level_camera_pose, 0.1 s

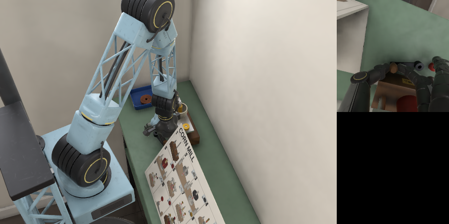R -18 1449 1041, 0 100 1, -54 0 84, 15, tips 0 -19 175, 30 107 170, 0 19 177, -30 107 170. Camera 1482, 0 77 64, 100 1 0
R495862510500600501446500584015t500500500i500500500m500500500r500500500

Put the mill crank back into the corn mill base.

R495856510500600501446500584000t500525488i500492505m500462480r500492505
